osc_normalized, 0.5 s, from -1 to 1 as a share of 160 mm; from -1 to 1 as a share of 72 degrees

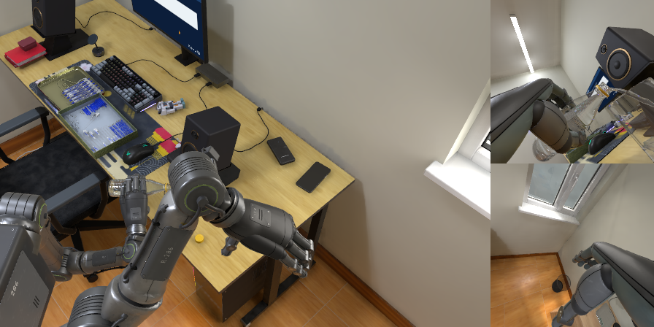R 709 18 659, 0 0 -100, 100 0 0, 114, tips 18 -13 147, 25 124 148, 5 125 149, -15 125 145, -33 123 122. L 305 566 113, -18 92 -34, 3 -34 -94, 50, tips 21 -20 148, 25 -88 149, 5 -88 150, -14 -89 144, -32 -83 130. Camera 670 -416 1415, 0 65 -76, 100 4 3

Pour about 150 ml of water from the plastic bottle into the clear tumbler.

[0.000, 0.000, 0.000, 0.000, 0.000, 0.000, -1.00, 0.000, 0.000, 0.000, 0.000, 0.000, 0.000, 0.000, 0.000, 0.000, 0.000, 0.000, 0.000, 0.000, 0.000, 0.000, 0.000, 0.000, 0.000, 0.000, 0.000, 0.000, 0.38, 0.000, 0.000, 0.000, 0.000, 0.000, 0.000, 0.000, 0.000, 0.000, 0.000, 0.000, 0.000, 0.000, 0.000, 0.000]
